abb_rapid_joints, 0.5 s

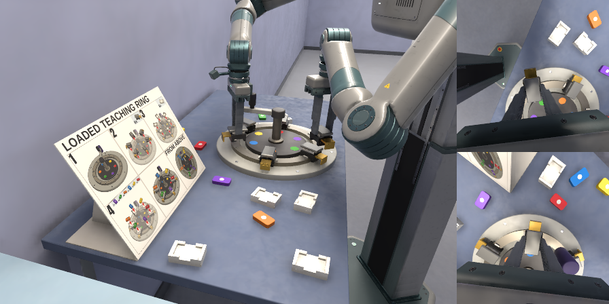R joints 68 37 -103 106 -116 71 -106, 512 -172 97, 0 0 -100, 3 -100 0, 38. L joints 36 13 -83 131 -138 116 20, 280 -7 149, 0 1 -100, 99 12 0, 38. Torso joints 931. Base. Camera 731 850 546, -16 -87 -46, -98 18 1
T_ROB_R: MoveAbsJ [67.6,36.6,-102.9,106.0,-116.2,70.6,-105.7], vmax, fine, tool0;
T_ROB_R: g_MoveTo 38.0;
T_ROB_L: MoveAbsJ [36.2,12.9,-83.1,130.7,-137.9,115.9,19.7], vmax, fine, tool0;
T_ROB_L: g_MoveTo 38.0;
Set_torso [931.2];
Set_base [0.0,0.0,0.0];

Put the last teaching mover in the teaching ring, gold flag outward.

T_ROB_R: MoveAbsJ [66.7,36.1,-103.5,104.6,-117.0,69.6,-107.1], vmax, fine, tool0;
T_ROB_R: g_MoveTo 28.9;
T_ROB_L: MoveAbsJ [33.4,-5.8,-88.3,115.8,-142.4,116.7,87.3], vmax, fine, tool0;
T_ROB_L: g_MoveTo 28.8;
